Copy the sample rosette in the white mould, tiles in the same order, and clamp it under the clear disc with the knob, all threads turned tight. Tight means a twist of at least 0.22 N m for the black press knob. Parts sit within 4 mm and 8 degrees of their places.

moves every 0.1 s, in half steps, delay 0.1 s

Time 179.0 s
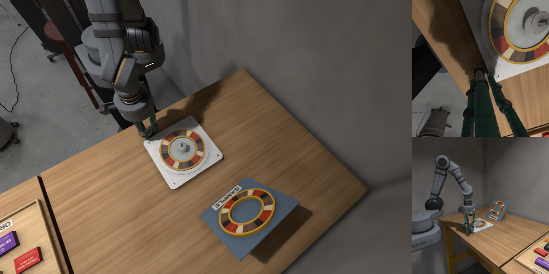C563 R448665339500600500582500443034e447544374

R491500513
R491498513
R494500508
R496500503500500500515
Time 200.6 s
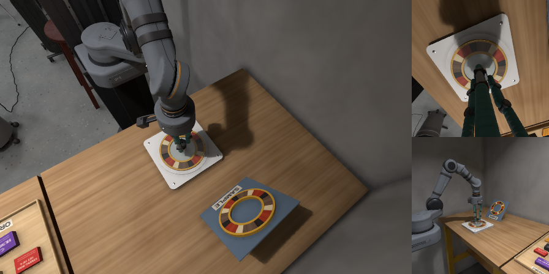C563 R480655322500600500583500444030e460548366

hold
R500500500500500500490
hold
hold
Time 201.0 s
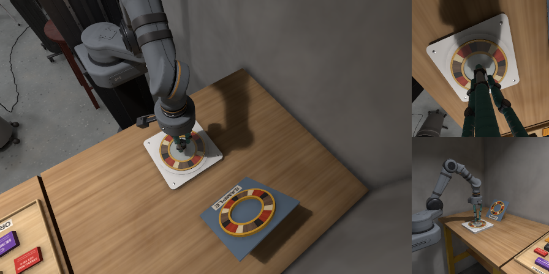C563 R480655321500600500583500444029e460548366

R500500500500546500500
R500500500500590500500
R500500500500604500500
R500500500500606500500
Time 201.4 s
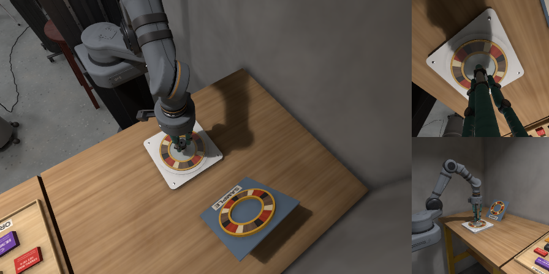C563 R480655322500600500551500414029e461549367

R500500500500606500500
R500500500500606500500
R500500500500606500500
R500500500500608500500e504510509
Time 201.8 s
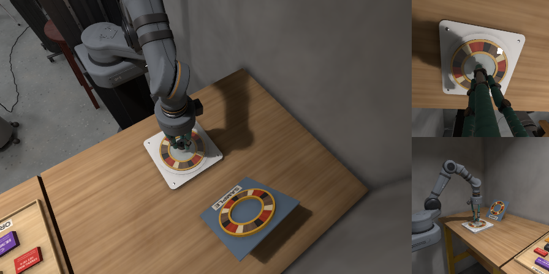C563 R480655321500600500473500404029e462550368

R500500500500606500500
R500498500500606500500
R500498500500608500500
R500498500500606500500
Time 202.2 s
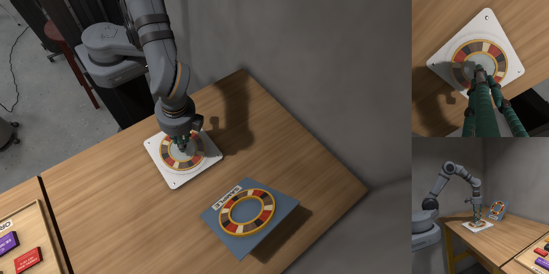C563 R480655321500600500412500453029e462551369

R500498500500606500500
R500498500500608500500
R500498500500608500500
R500498500500606500500
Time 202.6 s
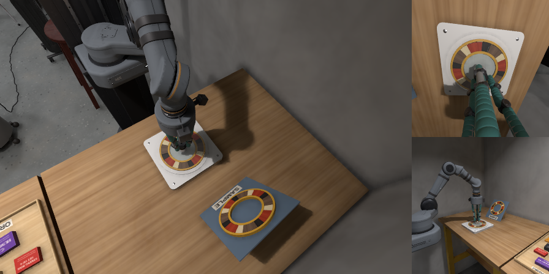C563 R480655321500600500405500532029e463552369

R500498500500606500500
R500498500500606500500
R500498500500608500500
R500498500500608500500e501512512
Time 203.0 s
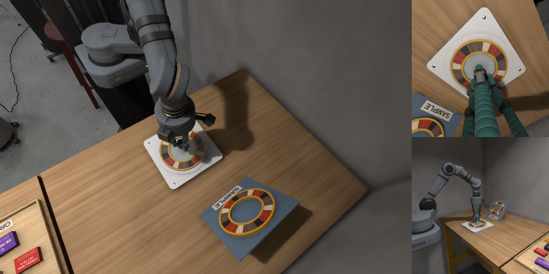C563 R480655321500600500458500591029e463553370

R500498500500606500500
R500498500500608500500
R500498500500606500500
R500498500500606500500
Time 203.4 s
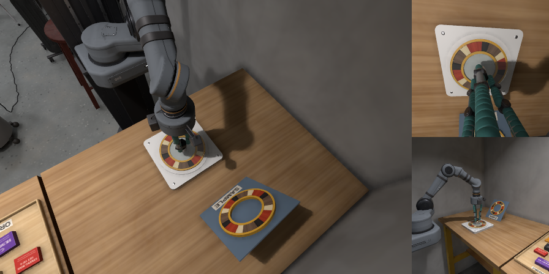C563 R480655321500600500537500593029e463555371

R500498500500608500500
R500498500500600500514
R500498500500562500512
hold
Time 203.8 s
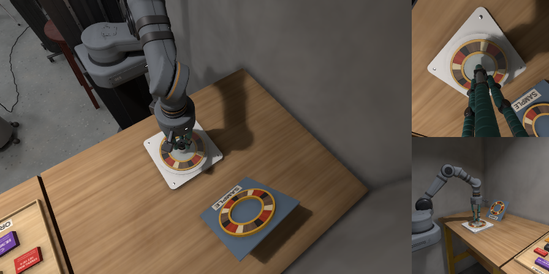C563 R480655321500600500590500543032e463556372

hold
hold
R500500500500500500500
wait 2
R500500500500454500500
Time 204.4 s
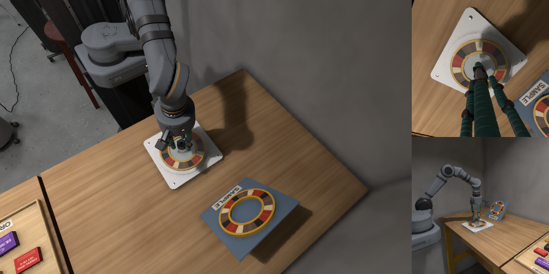C563 R480655321500600500592500540041e463556372

R500500500500410500500
R500500500500394500500
R499500502500392500500
R500500500500392500500
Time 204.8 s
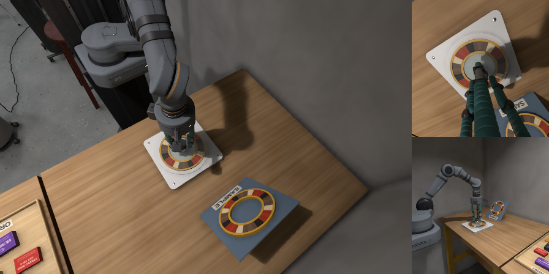C563 R480655321500600500550500587041e463554371

R500500500500394500500
R500500500500394500500
R500500500500394500500e500500500
R500500500500394500500
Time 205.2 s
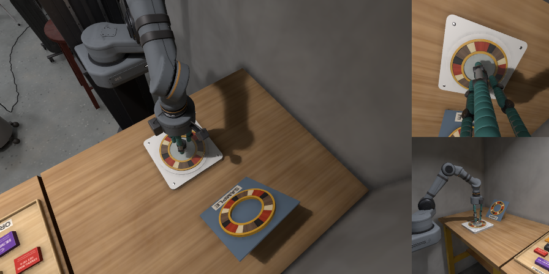C563 R480655321500600500462500593041e463553370

R500500500500392500500
R500500500500392500500
R500502500500394500500
R500500500500394500500
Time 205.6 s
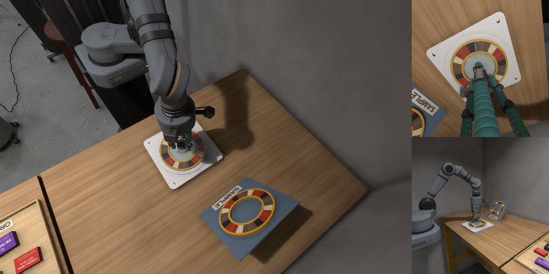C563 R480655321500600500411500545041e463552370

R500498500500394500500
R500500500502394501500
R500500500502394501500
R500500500500394500500
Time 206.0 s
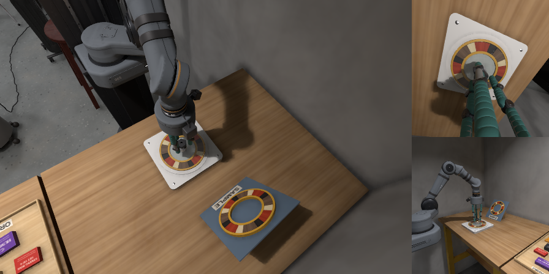C563 R480655321500600500406500466041e462551369

R500500500500392500500e498498499
R500500500500392500500
R500500500502394501500
R498500499502394501500
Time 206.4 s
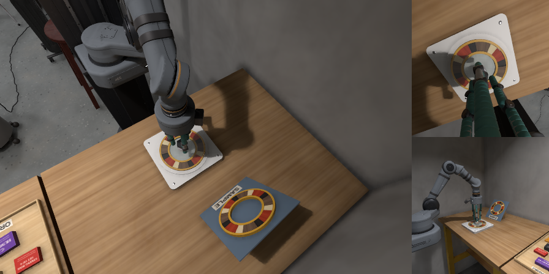C563 R481655322500600500461500408041e462550368

R498500499500394500500
R500500500500394500500
R502500501500392500500
R500500500500394500500e499500497
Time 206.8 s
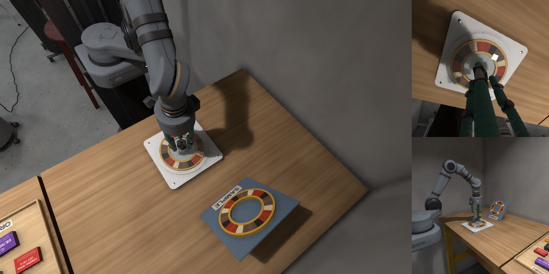C563 R480655321500600500539500408041e461549367

R500500500502400501481
R501502503502438501500
hold
hold
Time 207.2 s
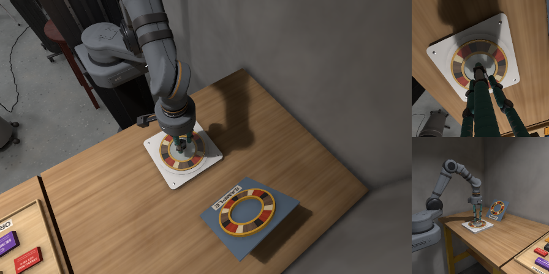C563 R480655322500600500584500445031e461549366

hold
R500500500500546500500
R500500500500590500500
R500500500500606500490
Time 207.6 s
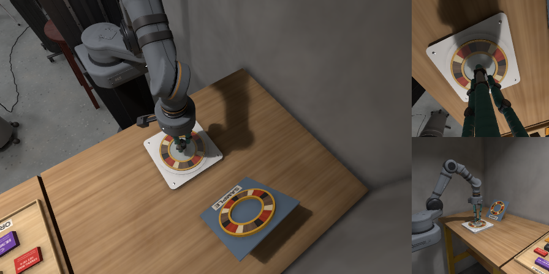C563 R480655321500600500568500427029e461549366

R500500500500608500500
R500500500500608500500
R500500500500608500500
R500500500500606500500
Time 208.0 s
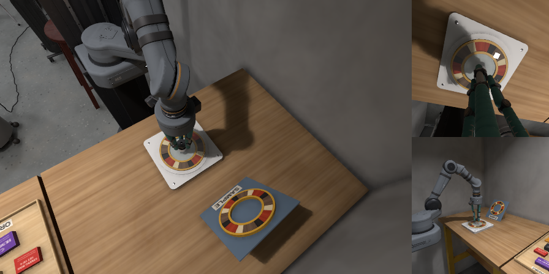C563 R480655321500600500493500400029e461550367

R500500500500606500500
R500500500500606500500
R500500500500608500500e504510509
R500500500500606500500
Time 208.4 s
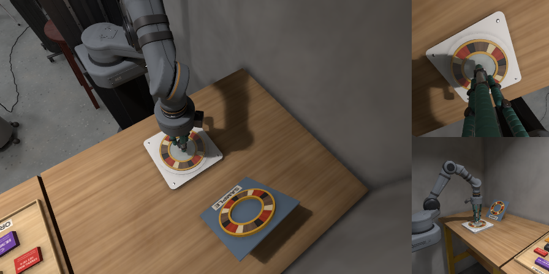C563 R480656321500600500423501436029e462551368

R500500500499608502500
R500500500500608500500
R500500500500606500500
R500500500500606500500
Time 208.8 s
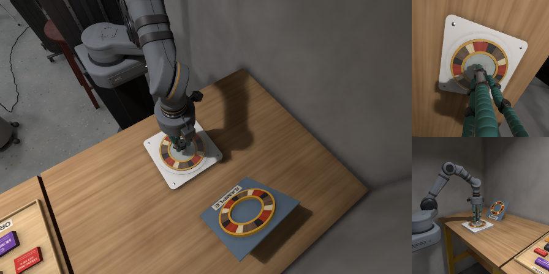C563 R480656321500600500401500512029e462552369

R500500500500608500500
R500500500500606500500
R500500500500606500500
R500500500500608500500
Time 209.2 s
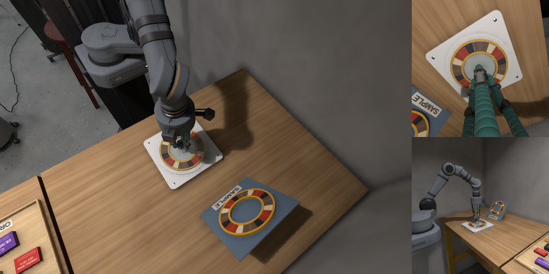C563 R480656321500600500449500586029e463553370

R500500500500608500500
R500500500500606500500e502512505
R500500500500606500500
R500500500500608500500
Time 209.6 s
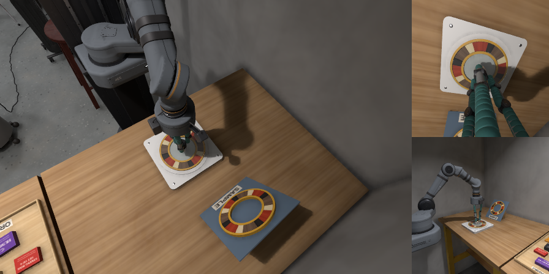C563 R480656321500600500517500599029e463555371

R500500500500608500500
R500498500500606500500
R500498500500600500514
R500498500500562500512
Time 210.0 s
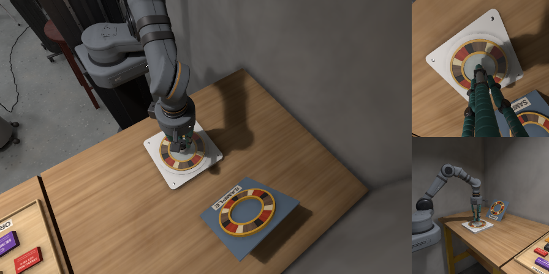C563 R480656321500600500583500556029e463556372

R500500500500522500500
hold
hold
hold
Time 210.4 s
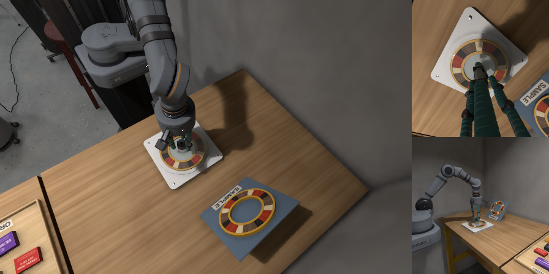C563 R480656321500600500592500539041e463556372

R500500500500454500500
R500500500500408500500
R500500500500394500500
R500500500500394500500
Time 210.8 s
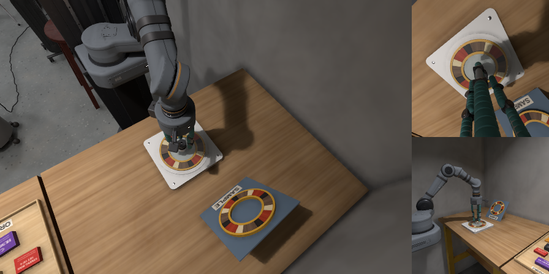C563 R480656321500600500559500581041e463555371

R500500500500394500500
R500500500500392500500e500500500
R500500500502392501500
R499500502500392500500
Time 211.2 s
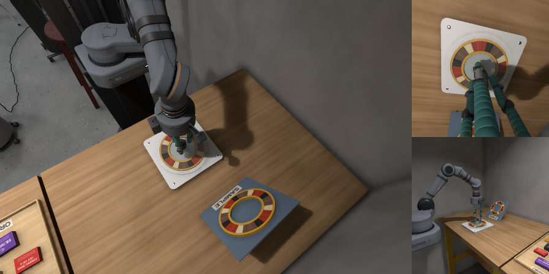C563 R480656322500600500481500598041e463554371

R498500499500394500500
R500500500500394500500
R500498500500394500500
R500500500502392501500
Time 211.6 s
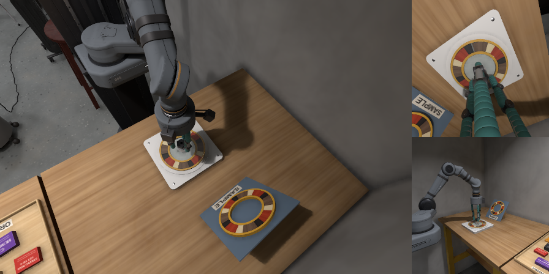C563 R480655322500600499416500554041e463553370

R500500500502394501500
R500500500501394498500
R500500500501394498500
R500500500500392500500e500500496
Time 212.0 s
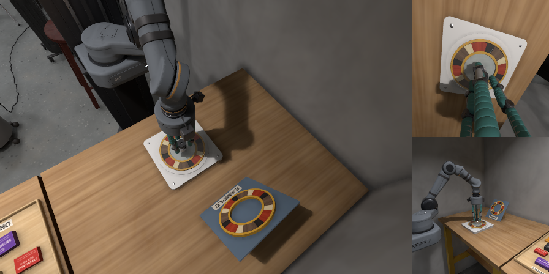C563 R480656322500600500403500476041e462551369

R500500500500394500500
R500500500500394500500
R500500500500394500500
R500500500500394500500
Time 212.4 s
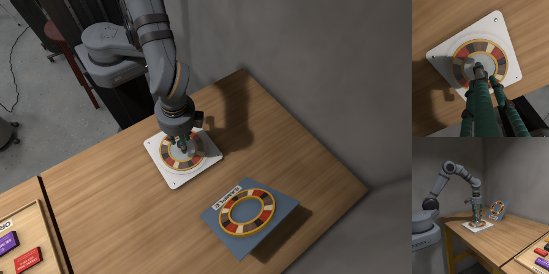C563 R480656321500600500450500413041e462550368

R500500500500392500500
R500500500500394500500
R500500500502394501500e500500496
R500500500502392501500
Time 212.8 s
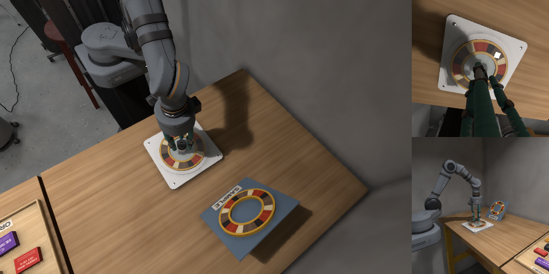C563 R480655321500600500530500405041e461549367

R500500500500394500500
R500500500500402500481
R500502500500438500500
hold
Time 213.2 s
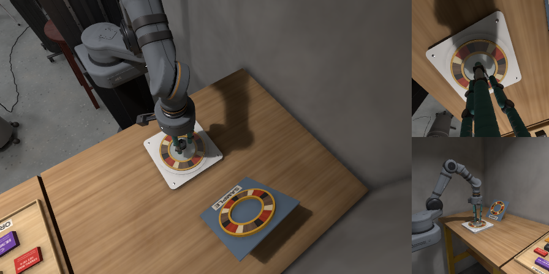C563 R480656321500600500583500444041e461549366

hold
hold
hold
hold
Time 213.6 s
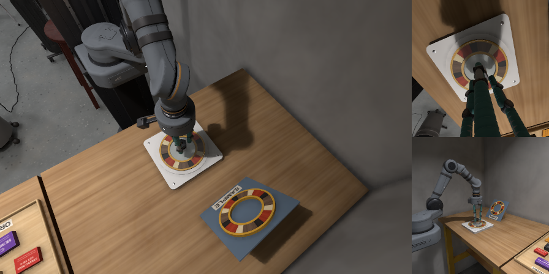C563 R480656322500600500583500444033e461549366

hold
hold
R500500500500544500500
R500500500500590500500
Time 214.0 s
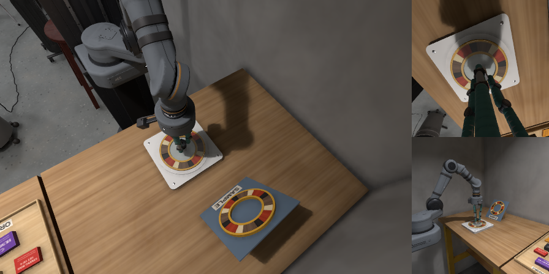C563 R480656321500600500575500434030e461549366

R500500500500606500490
R500500500500606500500
R500500500500608500500
R500500500500608500500
